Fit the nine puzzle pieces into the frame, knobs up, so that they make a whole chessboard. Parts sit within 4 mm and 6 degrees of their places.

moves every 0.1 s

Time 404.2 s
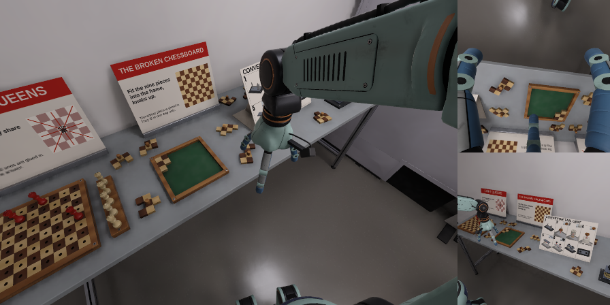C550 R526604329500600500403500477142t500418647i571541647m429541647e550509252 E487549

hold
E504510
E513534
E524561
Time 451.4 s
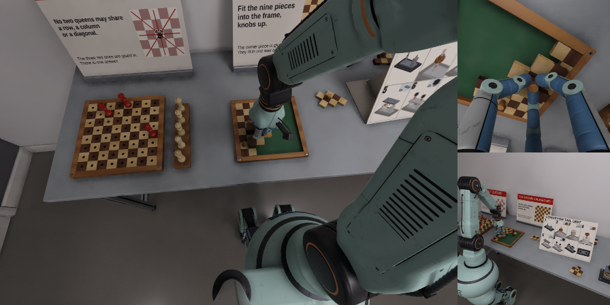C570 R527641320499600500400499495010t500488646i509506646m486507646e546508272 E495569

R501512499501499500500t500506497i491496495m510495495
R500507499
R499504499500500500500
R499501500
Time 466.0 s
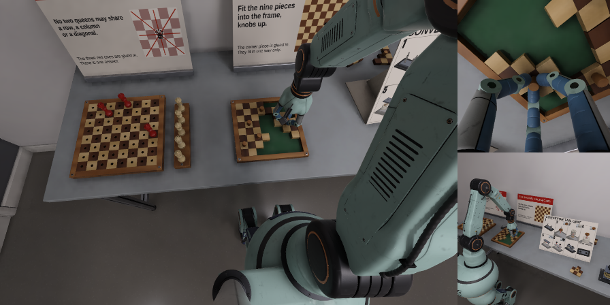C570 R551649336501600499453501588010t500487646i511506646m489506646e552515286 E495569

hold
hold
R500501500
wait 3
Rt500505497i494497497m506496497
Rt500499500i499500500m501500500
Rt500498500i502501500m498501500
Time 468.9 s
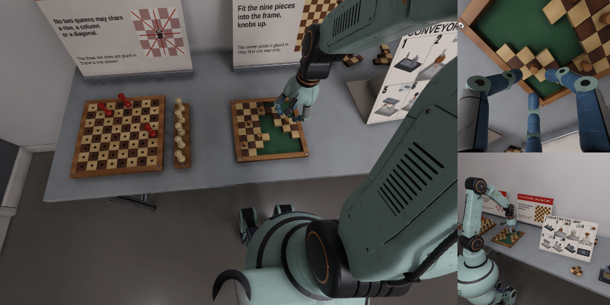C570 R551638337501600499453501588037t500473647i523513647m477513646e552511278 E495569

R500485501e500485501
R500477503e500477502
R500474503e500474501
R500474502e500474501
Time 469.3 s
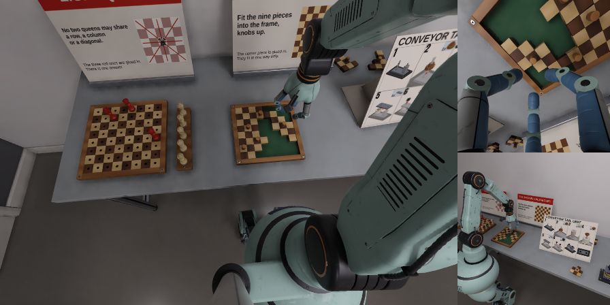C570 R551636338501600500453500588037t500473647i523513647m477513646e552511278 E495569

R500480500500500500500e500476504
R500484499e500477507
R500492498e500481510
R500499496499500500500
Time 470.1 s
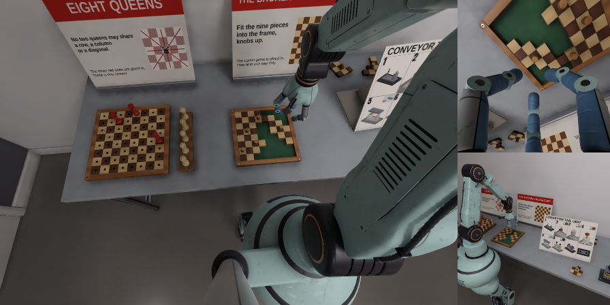C570 R551638338501600499453501588037t500473647i523513647m477513646e552509283 E495569

hold
hold
R499500500 B500499500
R499500500500501500500 B499498501
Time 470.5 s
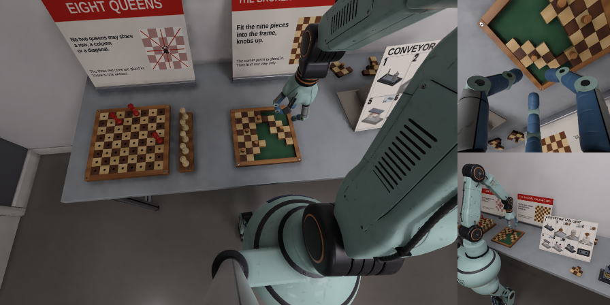C570 R551639338501600499453501588037t500473647i523513647m477513646e552509283 E495569

R499500500 B499498501
R498499500 B499497501
R497499501 B500497502
R498500501 B500496502
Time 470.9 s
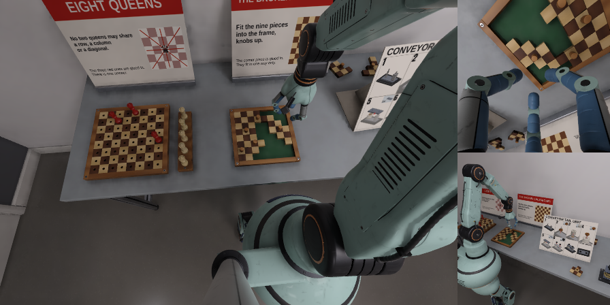C570 R550638338501600499454501589037t500473647i523513647m477513646e551509283 E495569

R498500501 B499496502
R497500501500501500500 B499495503
R496500500 B499495503
R496500501 B499494503
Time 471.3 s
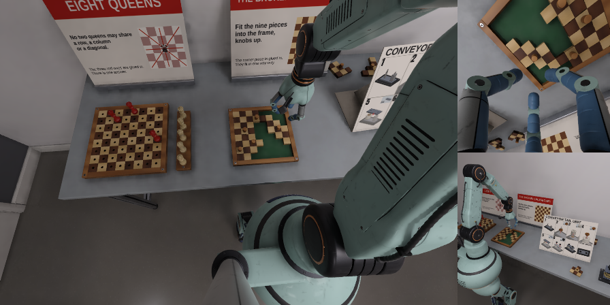C570 R548639338501600499454501589037t500473647i523513647m477513646e551509283 E495569

R496499502 B498494503
R495499501500501500500 B498493504
R495500501 B498492504
R495500501500501500500 B499492504
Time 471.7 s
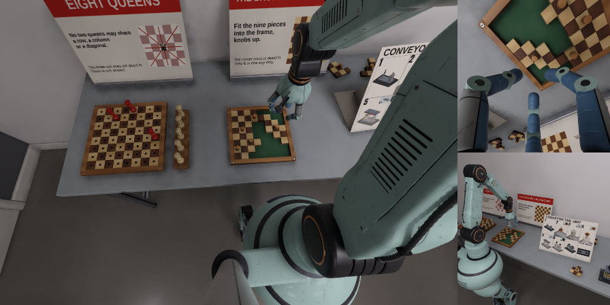C570 R546639339501600499455501589037t500473647i523513647m477513646e550509283 E495569

R495500502500501500500 B499492505
R494500502 B498491505
R493500501500501500500 B498490505
R494499501 B498490505
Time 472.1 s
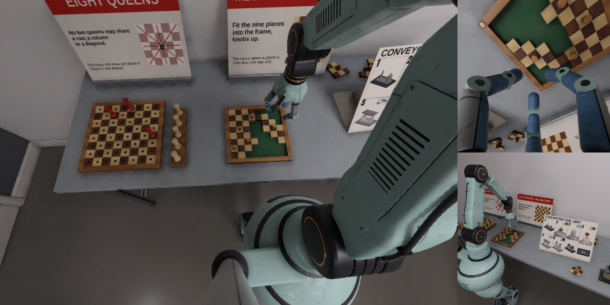C570 R543638339501600499457501590037t500473647i523513647m477513646e549510284 E495569

R493500502500501500500 B498490506
R492500502500501500500 B498489506
R492500502500501500500 B498489506
R493500502500502500500 B497488506
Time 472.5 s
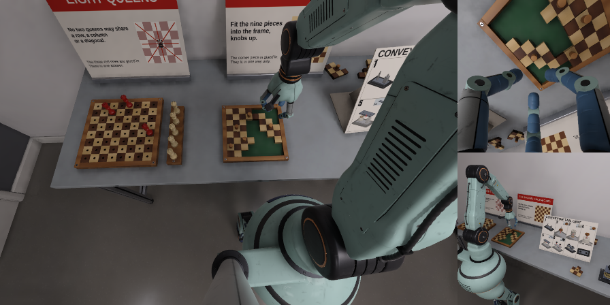C570 R541638340502600499458501591037t500473647i523513647m477513646e548510284 E495569

R493500502 B497488506
R492500502500501501500 B497488507
R491500502500501501500 B498487507
R491500502500502500500 B498487507
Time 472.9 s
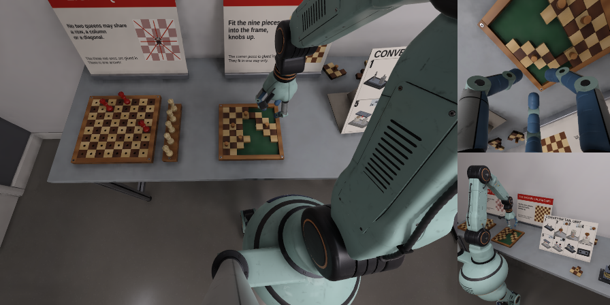C570 R537638341501600499460501592037t500473647i523513647m477513646e546510285 E495569

R491500503 B497486507
R491500503500501500500 B497486508
R491500502500501500500 B497486508
R490500503500502500500 B497486508
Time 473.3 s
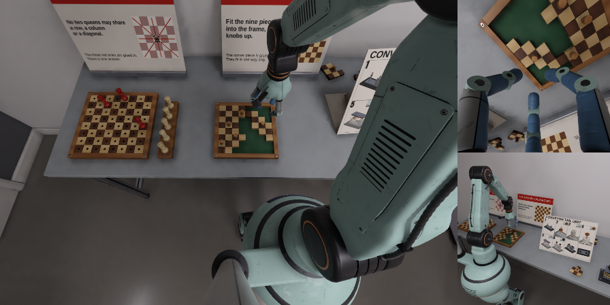C570 R533639342501600499462502592037t500473647i523513647m477513646e545511286 E495569

R490500503 B497485508
R490500503500502500500 B497484508
R491500503 B497484508
R490500503500502501500 B497485508
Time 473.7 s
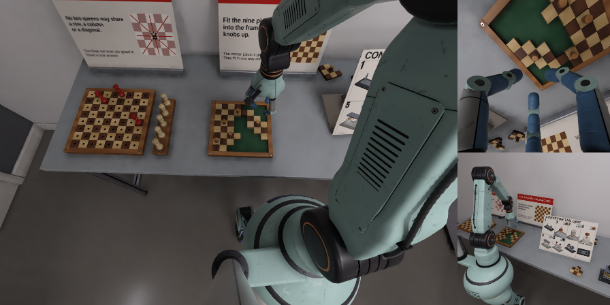C570 R528639343501600499464502593037t500473647i523513647m477513646e543512287 E495569

R489500504 B497484509
R489500504501502500500 B497484509
R490500503 B497484509
R490500503500502500500 B496484508
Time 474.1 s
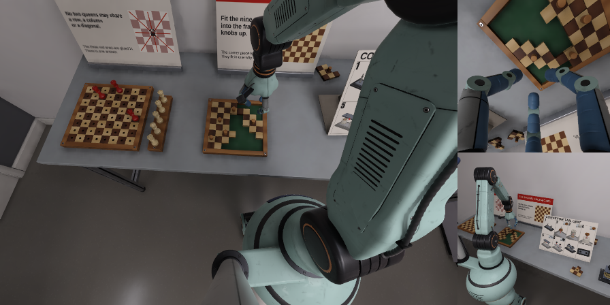C570 R523639345501600499467501594037t500473647i523513647m477513646e541513288 E495569

R489500504 B496483509
R489500504500501500500 B497483509
R489500504500502500500 B497483509
R489500505500502501500 B497483509
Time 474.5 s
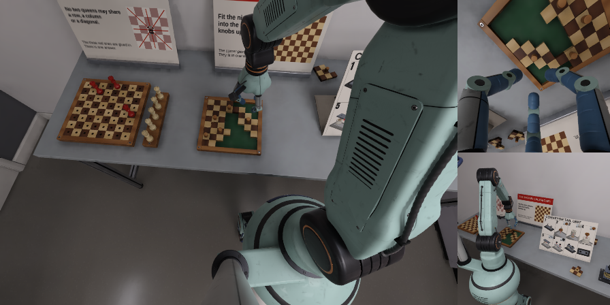C570 R519639346501600499470501595037t500473647i523513647m477513646e539514290 E495569

R489500504500502501500 B496482509
R489500504500502500500 B496482509
R489500504500502500500 B497483510
R489500505 B497483510
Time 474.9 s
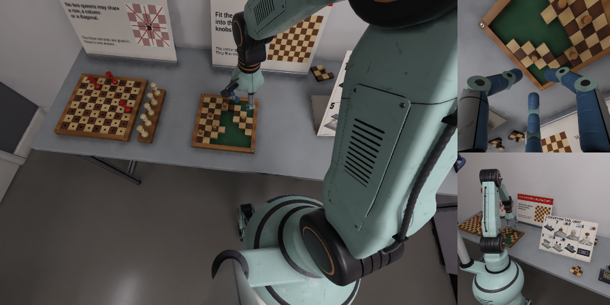C570 R514639348501600499472501596037t500473647i523513647m477513646e537515291 E495569

R488500506500502500500 B496483509
R489500505 B496482509
R489500503500502500500 B497482509
R490499505 B497483509
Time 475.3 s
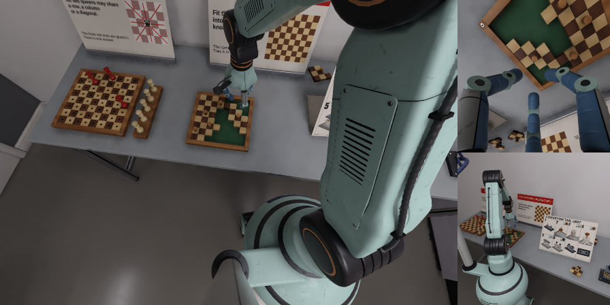C570 R509638350501600499475502597037t500473647i523513647m477513646e534517293 E495569

R489500506500502500500 B496483510
R488500505500502500500 B496482510
R489500504500502500500 B497482509
R491500505500502501500 B497483509
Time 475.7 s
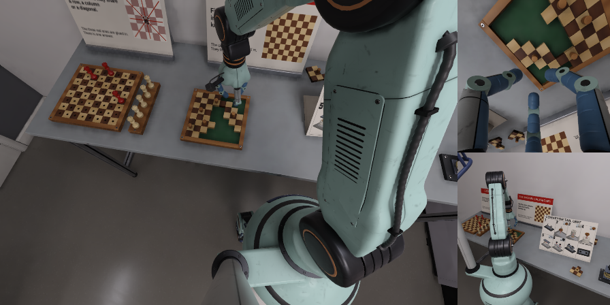C570 R505638352501600499477502597037t500473647i523513647m477513646e532518295 E495569

R490501506 B497483509
R489500505501502500500 B496483509
R489500505 B496484509
R490500505500502500500 B497484509
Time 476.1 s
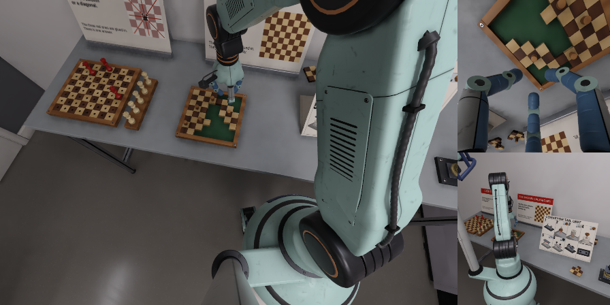C570 R500639354501600499480501598037t500473647i523513647m477513646e530520296 E495569

R490500505 B497483509
R490500506500502500500 B497483509
R490500505 B497484509
R491500504500502500500 B497484508
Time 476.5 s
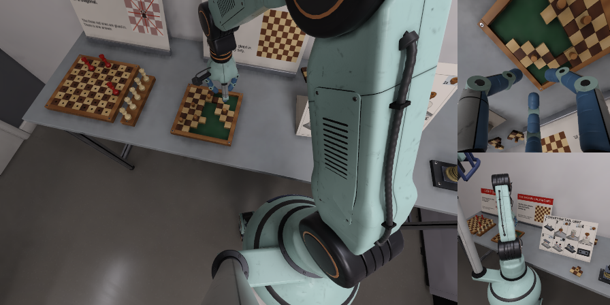C570 R495639356501600499483501598037t500473647i523513647m477513646e527522298 E495569

R490500505 B497484508
R491500506500501500500 B497485508
R491500506500502501500 B497485508
R491500505 B497485508
